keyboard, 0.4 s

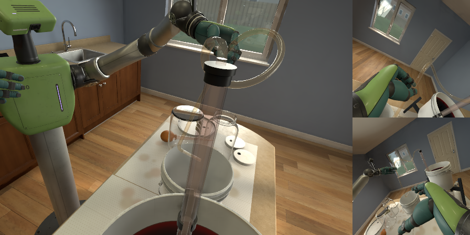R -348 182 407, 60 40 69, 79 -19 -58, 96, tips 15 -12 123, 21 106 124, 4 106 125, -13 107 122, -28 104 102. L 122 96 451, -2 39 -92, -100 0 3, 3, tips 15 -36 126, 20 -54 127, 4 -53 127, -13 -48 122, -28 -48 110. Camera 689, 6 51 86, 99 -11 0

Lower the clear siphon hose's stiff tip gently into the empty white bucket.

L> d6 s2 x3 index 0 1 -1
